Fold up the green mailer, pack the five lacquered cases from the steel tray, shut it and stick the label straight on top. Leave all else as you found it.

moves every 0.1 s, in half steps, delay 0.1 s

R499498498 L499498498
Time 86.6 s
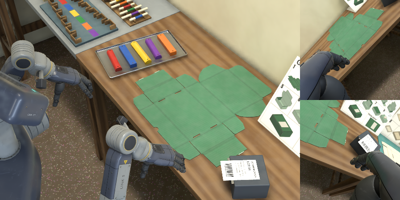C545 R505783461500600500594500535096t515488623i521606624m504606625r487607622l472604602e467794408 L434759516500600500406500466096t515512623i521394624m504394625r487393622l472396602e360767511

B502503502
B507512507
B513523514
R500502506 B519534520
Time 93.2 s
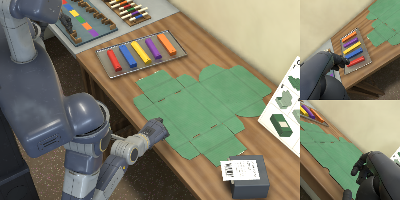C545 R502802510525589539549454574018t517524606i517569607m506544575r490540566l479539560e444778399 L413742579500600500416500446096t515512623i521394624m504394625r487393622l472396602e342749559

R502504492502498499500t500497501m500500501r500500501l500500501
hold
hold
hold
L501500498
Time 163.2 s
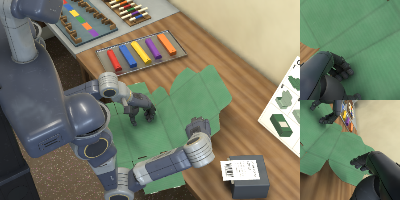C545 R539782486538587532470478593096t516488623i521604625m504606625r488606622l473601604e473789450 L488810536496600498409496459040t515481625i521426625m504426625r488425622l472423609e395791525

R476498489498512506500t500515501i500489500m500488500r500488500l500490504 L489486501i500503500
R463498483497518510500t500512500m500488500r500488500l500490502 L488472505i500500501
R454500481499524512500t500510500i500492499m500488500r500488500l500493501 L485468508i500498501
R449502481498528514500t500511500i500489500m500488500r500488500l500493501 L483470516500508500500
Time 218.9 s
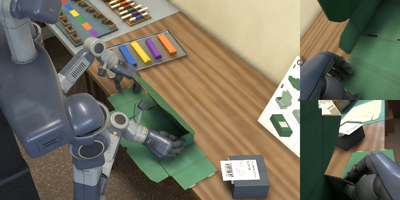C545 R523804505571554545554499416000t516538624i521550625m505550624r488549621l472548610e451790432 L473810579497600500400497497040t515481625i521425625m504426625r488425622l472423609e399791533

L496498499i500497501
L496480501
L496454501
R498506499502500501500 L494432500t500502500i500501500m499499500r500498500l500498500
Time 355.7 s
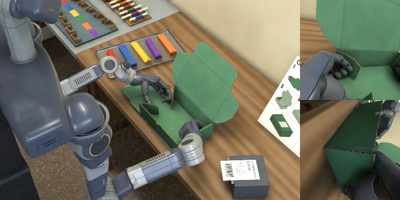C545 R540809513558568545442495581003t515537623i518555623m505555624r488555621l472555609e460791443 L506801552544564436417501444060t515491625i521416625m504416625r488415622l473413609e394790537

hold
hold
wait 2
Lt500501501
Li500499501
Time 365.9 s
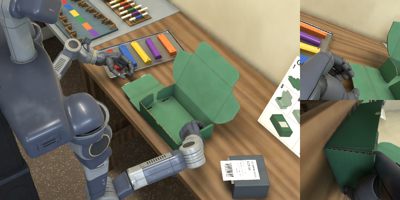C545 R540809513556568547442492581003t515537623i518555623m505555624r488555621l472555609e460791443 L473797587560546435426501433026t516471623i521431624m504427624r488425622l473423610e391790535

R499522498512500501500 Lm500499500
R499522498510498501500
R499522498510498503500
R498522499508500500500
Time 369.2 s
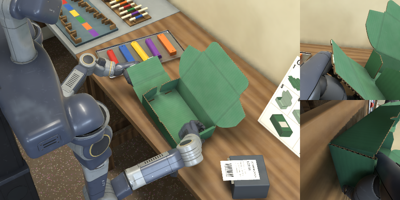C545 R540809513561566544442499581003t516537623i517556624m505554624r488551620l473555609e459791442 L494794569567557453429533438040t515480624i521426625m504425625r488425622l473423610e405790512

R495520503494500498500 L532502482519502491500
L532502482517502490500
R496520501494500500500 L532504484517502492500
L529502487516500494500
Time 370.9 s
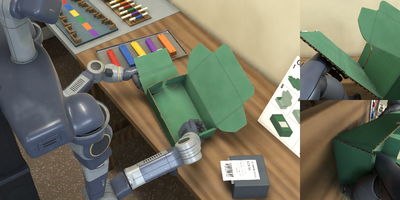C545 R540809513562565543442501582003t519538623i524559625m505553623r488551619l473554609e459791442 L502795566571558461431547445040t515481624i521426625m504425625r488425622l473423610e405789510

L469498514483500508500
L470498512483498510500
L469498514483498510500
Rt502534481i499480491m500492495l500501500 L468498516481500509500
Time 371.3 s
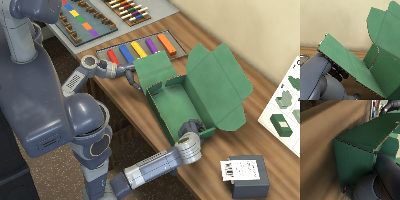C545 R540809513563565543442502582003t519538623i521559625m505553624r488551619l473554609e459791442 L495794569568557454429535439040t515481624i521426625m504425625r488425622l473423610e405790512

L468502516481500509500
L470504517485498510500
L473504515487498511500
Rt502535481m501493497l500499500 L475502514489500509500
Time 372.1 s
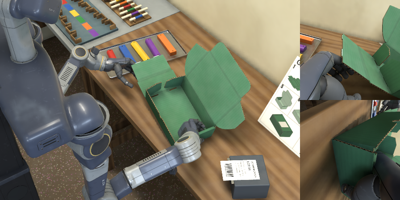C545 R540809514563566542443502582003t518538623i523559625m505554624r488551619l473554609e459791442 L482795576561554443427511432040t515481624i521425625m504425625r488425622l473423610e401791520

L498500499499500502500
hold
hold
hold
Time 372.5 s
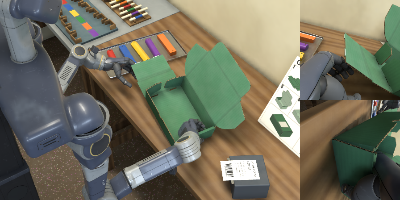C545 R540809514563566542443503582003t518538623i523559625m505554624r488551619l473553609e459791442 L481796576560555442427509432040t515481624i521425625m504425625r488425622l473423610e400791521

hold
L506498502500502500500
R495520495 L513496506500506500500
R497516495 L520494510500508500500
R501508496 L524492511500510500500
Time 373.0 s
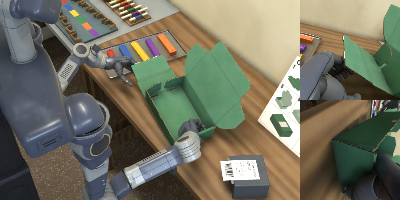C545 R540809514563566542443503582003t518538623i523559625m505554624r488551619l473553609e459791442 L483795577559555440425509435040t515481624i521425625m504425625r488425622l473423610e398791524

R504502495 L524492511500512500500
R505498497t501527488i497485494m500494497l500501500 L521492512500512500500
R502498499t500509497i499495498m500498499 L518494511501508498500e481488553
Rt500499500i500501500m500501500r500501500 L513494506501506498500
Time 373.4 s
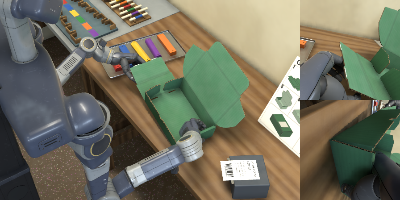C545 R541808513562567541442503582003t519539623i522559625m505554624r488551619l473554609e460791443 L488794580553555435419509441040t515481624i521425625m504425625r488425622l473423610e392790539

R497498497t500498500i501502500m500502500r500502500l500502500 L506496502
Rt499497500i501503500m500503500r500504500l500503500
Rt499497500i501504500m500504500r500505500l500505500
Rt497486500i500513500m500513501r500512501l498515500
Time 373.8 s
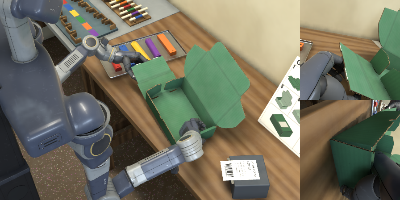C545 R541808513562567541442503581010t519535624i523562625m505557624r488554619l473556609e460791443 L490793581552554434418509443040t515481624i521425625m504425625r488425622l473423610e391788544

Rt497484500i499514500m500515501r500517502l500515501
Rt497487500i499509500m500513500r500513502l500511501
Rt498494500i498507500m500507500r499511501l501509500 L498502499
Ri499505501 L499504498
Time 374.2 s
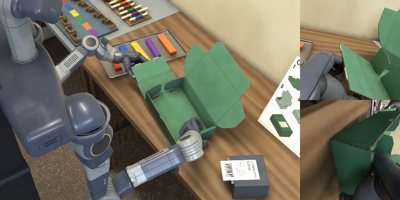C545 R541808513562567541442503581038t516520624i522573625m505572625r488570621l472572610e460791443 L490793581552554434418509443040t515481624i521425625m504425625r488425622l473423610e391788544

Ri499505501 L501506498
L501508498
L501508498
L501510496
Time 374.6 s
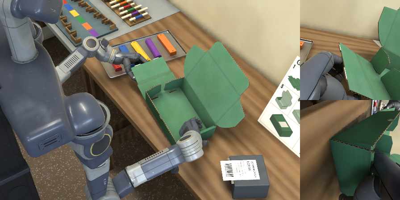C545 R541808513562567541442503581041t515519624i520575625m504574625r487575622l473577610e460791443 L490795581552554434418509443040t515481624i521425625m504425625r488425622l473423610e391789544

L501510496i500501500
L501508496
L501506496
L501504498
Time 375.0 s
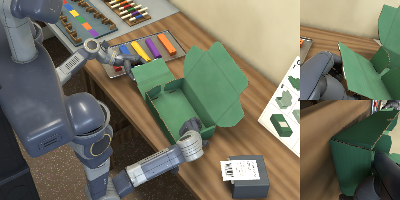C545 R541808513562567541442503581041t515519624i520576625m504574625r487575622l473577610e460791443 L490797580552554434419509443040t515481624i521426625m504425625r488425622l473423610e391789543

Li500499500
hold
Ri501502500
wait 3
L499498498
L497498495
Ri501501501
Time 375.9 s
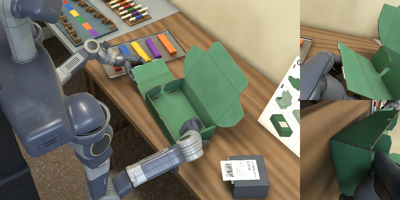C545 R541808513562567541442503581041t515519624i521576625m504574625r487575622l473577610e460791443 L490797580552554434418509443040t515481624i521425625m504425625r488425622l473423610e392789543

hold
hold
R501492498 Li500501500
R501480498
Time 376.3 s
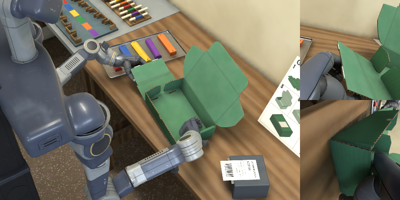C545 R541808513562567541442503581041t515519624i521575626m504574625r487575622l473577610e460791443 L490797580552554434418509443040t515481624i521425625m504425625r488425622l473423610e392789542

R501466496i500499499
R499458496499500502500
R501454498500502508500i499498499
R499452502497504518500
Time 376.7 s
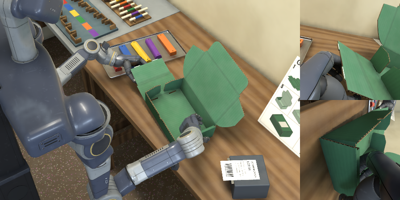C545 R541802513561567541442503581041t515519624i522575625m505574625r487575622l473577610e462791445 L490797580552554434418509443040t515481624i521426625m504425625r488425622l473423610e392789542

R499452502493504525500
R498452501492506529500
R496462501493506531500
R493472502491506531500
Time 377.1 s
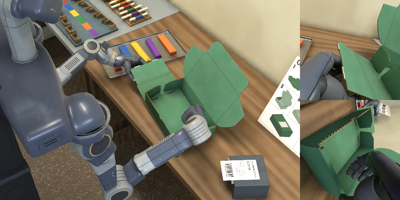C545 R540792513550578537445496583040t515519624i521574625m505574625r487575622l473577610e471789453 L490797580552554434418509443040t515481624i521426625m504425625r488425622l473423610e392789542

R487484511486506527500
R480494519482504526500
R471500529478504525500
R465502536478504525500
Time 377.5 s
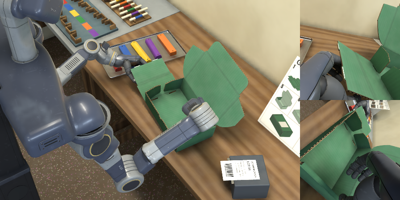C545 R538789515535589529449493586040t515519624i521574625m505574625r487575622l473577610e478785460 L490797580552554434418509443040t515481624i521426625m504425625r488425622l473423610e392789542

R465502536479502523500e514482539
R471504529479502523500
R479516523484504520500
R485528517489504518500
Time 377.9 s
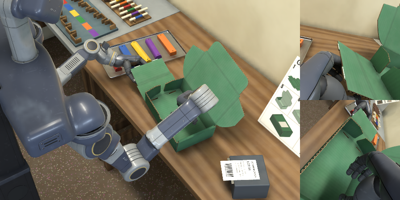C545 R530790523516598511453498588040t515519624i521574625m505574625r487575622l473577610e482782468 L490797580552554434418509443040t515481624i521426625m504425625r488425622l473423610e392789542

R488538511491504516500
R492540508492504514500
R495536505495502511500
R496530501496502507500
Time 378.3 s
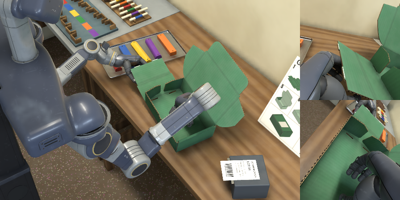C545 R527798526503600502455499590040t515519624i521574625m505574625r487575622l473577610e482781469 L490797580552554434418509443040t515481624i521426625m504425625r488425622l473423610e392789542

R499524498
R499522498500500500500
R499520498
R498520499
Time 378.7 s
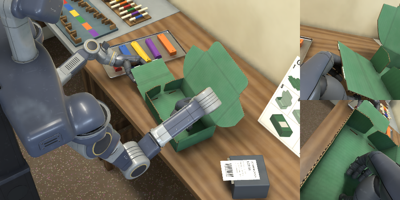C545 R526804526500600500456500590040t515519624i521574625m505574625r487575622l473577610e481782468 L490797580552554434418509443040t515481624i521426625m504425625r488425622l473423610e392789542

R500520500
R499520498 Li500499500
R499520496
R499522496
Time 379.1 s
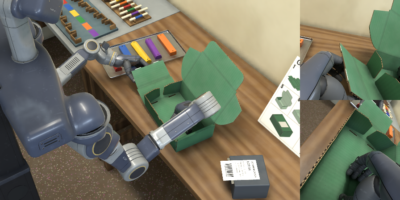C545 R526808526500600501456499590041t515519624i521575625m505574625r487575622l473577610e481782467 L490797580552554434418509443040t515481624i521426625m504425625r488425622l473423610e392789542

R501524496i501499501
R501524496
hold
R499522496t500508500i499497500m500498500
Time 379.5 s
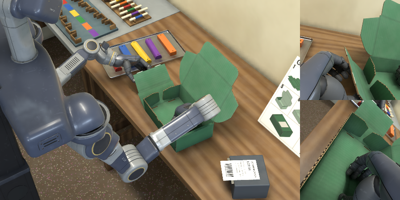C545 R526811526500600501456499590041t516518624i521574625m505574625r487575622l473577610e480783466 L490797580552554434419509443040t515481624i521425625m504425625r488425622l473423610e392789542

Rt500514498i499494499m500497499
Rt500515498
Rt500512499
Rt500506500i500496500m500501501 L505498497502500499500i501501501
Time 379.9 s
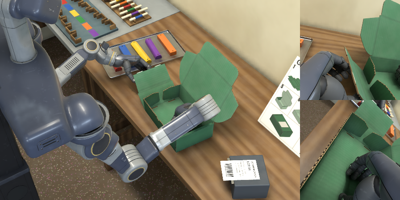C545 R526811526500600501456499590035t516523624i521574625m505571624r487575622l473577610e480783466 L490797580552554434419509443040t515481624i521425625m504425625r488425622l473423610e392789542

Rt500498501i500498500 L510496493505500497500
Rt500496501i500499500 L514494487508500494500
Rt499495501m500501500 L516492486510502493500
L521492483512502493500
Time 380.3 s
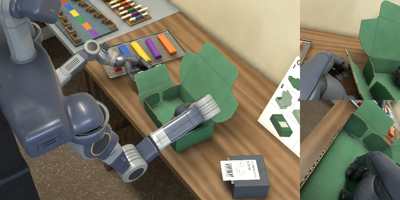C545 R526811527500600501456499590030t516528623i521573625m505572625r487575622l473577610e480783466 L491797579554555436419513443040t515481624i521426626m504425625r488425622l473423610e392789541

Rt499494501i500500501 L526492482513500491500
L526494482513500489500i500499499
Rt499494501m499501500 L526496482513502489500
Rt499494501 L526496482513502491500
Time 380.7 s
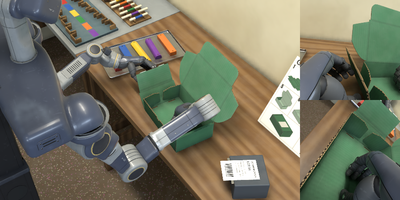C545 R526811527500600501456499590030t516527623i521572625m505573625r487575622l473577610e480783466 L495795577557557441420522445039t515481624i521427626m504425625r488425622l473423610e393790538

L525496484513500491500i500498500
Ri500502500 L526496482513500489500
Rt499494501 L528498483513500489500i500498500
L527500485513500491500i500498501
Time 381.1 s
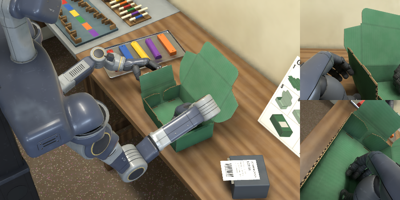C545 R526811527500600502456498590031t516527623i521572625m504573625r487575622l473577610e480783466 L501795574561558446421534448039t515481624i521427625m504425625r488425622l473423610e395790536

L527500485515502492500
L527500485513502491500i500498501
L527502487513500491500
L524502488510500493500
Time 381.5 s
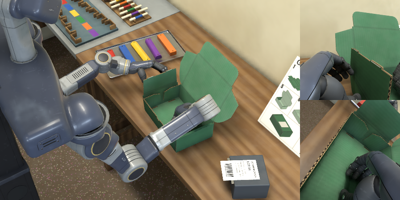C545 R526811527500600501456499590031t516527623i522573625m504574625r487575622l473577610e480783466 L507795570565559452424546454040t515481624i521425626m504425625r488425622l473423610e395790536

L522502488510500493500
L517500490508500494500
L512500493505500497500
Rm500501501 L510500493502502499500i501500499
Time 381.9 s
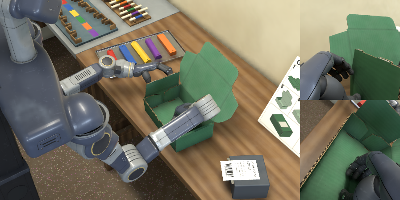C545 R526811527500600501456499590031t516527623i522573625m504574625r487575622l473577610e480783466 L512795569568559456427553457041t514481624i521425626m504425625r488425622l473423610e396790537

hold
hold
L502500492500500500500t502500500
Li501500501
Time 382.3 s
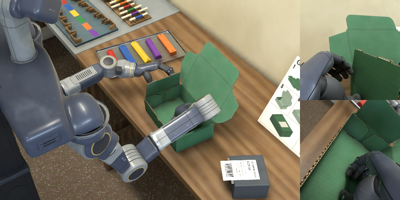C545 R526811527500600501456499590031t516526623i521572624m504573625r487575622l473577610e480783466 L513795569568559457427554458041t514481624i521425625m504425625r488425622l473423610e396790538

hold
L502498492500502500500
L503496488509512496500t503500501
L504494485519522493500
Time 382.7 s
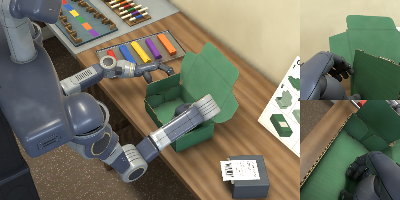C545 R526811527500600501456499590031t516526623i521572624m504573625r487575622l473577610e480783466 L512795569569559457427554458040t514481624i521425626m504425625r488425622l473423610e396790538

L502494484521526491500e497488549
L503496482521528491500e500488552
L503498482521528491500
L503498482521528491500
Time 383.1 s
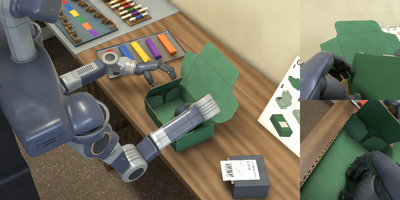C545 R526811527500600501456499590031t516526623i521572624m504573625r487575622l473577610e480783466 L513794567565561455426564479041t516481625i521424626m504425625r488425622l473423610e396788547

L503498482523530494500i500502500
L501498482521530498500
L500500484521530500500
L500502484521530500500t501500499i501503499
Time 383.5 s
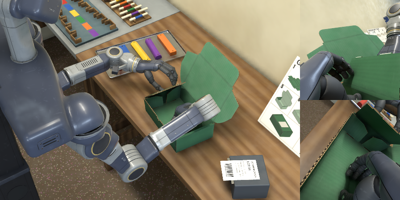C545 R526811527500600501456499590031t516526623i521572624m504573625r487575622l473577610e480783466 L512793565559565452428569505041t515481625i521424626m504425625r488425622l473423610e398785556

L500502484521530500500
L500502485521530500500t501500499
L498502485521530500500
L498502485523530500500
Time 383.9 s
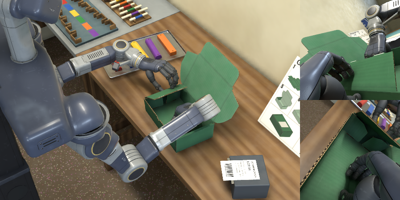C545 R526811527500600501456499590031t516526623i521572624m504573625r487575622l473577610e480783466 L512793563550572451433567530040t515481624i521426625m504425625r488425622l473423610e402781565

L498502485525528501500i500500501r500503500l500502500e518472538
L498504485525524501500t500494500i500502500m500502500r500505500l500505500e515474533
L496506486525524499500t500493500r500505500
L496508486525524499500i500503500l500504500
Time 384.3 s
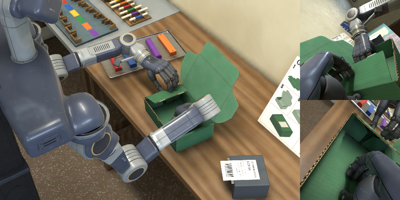C545 R526811527500600501456499590031t516526623i521572624m504573625r487575622l473577610e480783466 L511794561542579455440561552041t515481624i521426625m504426625r488426622l473424610e406775573

L496512486527520499500t501494500i500503500m500502500r500502500
L494516484528516497500
L494518484525514499500t502497500
L498520485525510501500t502499500i500501500
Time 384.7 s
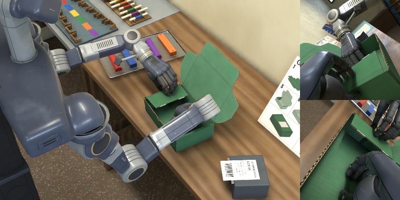C545 R526811527500600501456499590031t516526623i521572624m504573625r487575622l473577610e480783466 L510796559537586467452549573035t513477624i521427625m504428625r488431622l473429610e408772576

L499522487523508500500t502500500
L501526490520504502500t502500500i500499500m500499500
L503522490516502500500t502500500
L502514492513502497500
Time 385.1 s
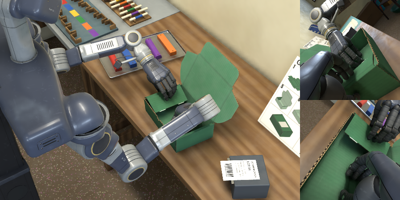C545 R526811527500600501456499590031t516526623i521572624m504573625r487575622l473577610e480783466 L509799558537590478457538582037t513479624i521427625m504428625r488431622l473429610e408771577

L504512495516502494500t501499500e491500502
L504514495521502491500
L505512495526502491500
L507510496527502487500
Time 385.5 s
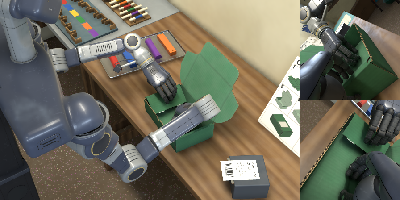C545 R526811527500600501456499590031t516526623i521572624m504573625r487575622l473577610e480783466 L510802558541591490460528587040t514481624i521425625m504427625r488431622l473429610e407772577

L509508498526500482500t500498500
L508508502522498479500t499496499
L511508505521498479500t498489498i500504499m500502499
L512506508519496476500t498488498i500505499
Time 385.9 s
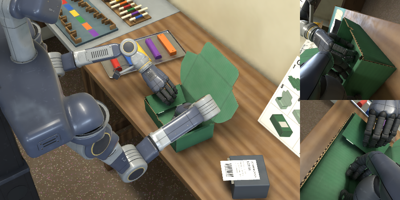C545 R526811527500600502456499590031t516526623i521572625m504573625r487575622l473577610e480783466 L511803558550587504463517591042t515483625i521425625m504427625r488431622l473429610e403775574

L512506508520496474500i500506499
L511506505517498476500t498489498i500506499m500502500l500501500
L512508501513498483500t498489498i500507499r500501500e486512477
L512512503508498488500t498488498i500507500m500502500e492508485
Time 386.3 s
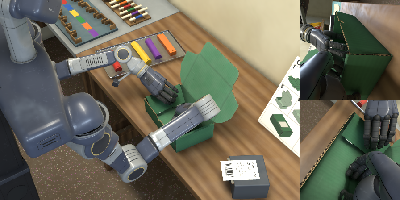C545 R526811527500600501456499590031t516526623i521572625m504573625r487575622l473577610e480783466 L513804560564575517463511592035t515478624i521426625m504429624r488431622l473429610e399780567

L507518504505500491500t499488498i500507500m500502500r500502500l500502500
L505522504504500493500t500487497i500507499m500503499
L504522501t502486497i500508499m500504500r500503500l500503500
L503520497t503486497i500507499
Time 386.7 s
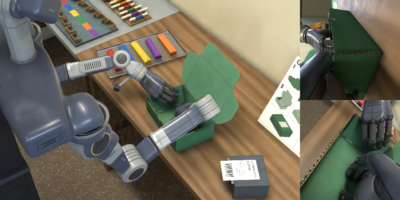C545 R527811527500600501456499590031t516526623i521572624m504573625r487575622l473577610e480783466 L515806562571567522463509593026t512472623i521432625m504432624r488433622l473431610e397781564

L502520494500502500500t504489498i500505499r500502500l500502500
L502522492t504493499i500501500l500502500
L504524493t505496500i500499500m500499500r500501500
L504524493t504498500
